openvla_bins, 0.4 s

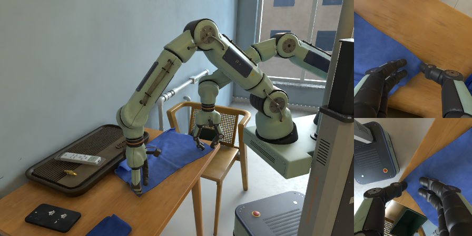R 142 124 1209, 3 92 40, -100 4 0, 26, tips 0 -25 177, 15 23 178, -15 24 178. L -136 248 956, 4 91 41, -2 41 -91, 28, tips 0 26 176, 15 -24 178, -15 -25 178. Camera 1384, -4 -91 -41

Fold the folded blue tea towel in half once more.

128 129 128 128 128 128 26 128 134 128 128 124 128 128 124 128 128 128 128 128 128 128 30 128 123 128 128 132 128 128 133 128
